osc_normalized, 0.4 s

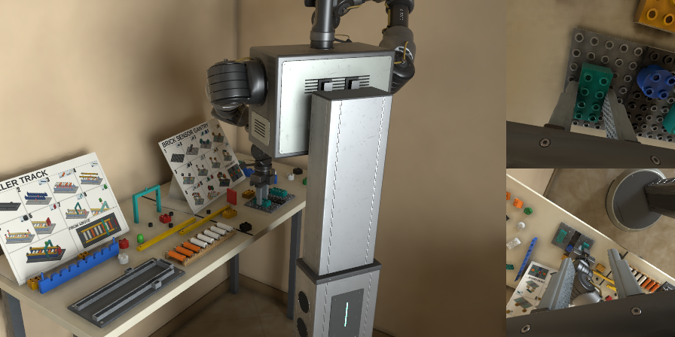R 370 -200 511, 0 0 -100, -98 22 0, 41. L 490 -37 29, 0 1 -100, 55 -84 -1, 30. Base. Camera -1147 714 855, 86 -37 -36, -39 -92 2

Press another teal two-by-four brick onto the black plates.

[0.000, 0.000, 0.000, 0.000, 0.000, 0.000, 0.25, 0.001, -0.002, -0.087, 0.000, 0.000, 0.000, 0.99, 0.000, 0.000, 0.000]
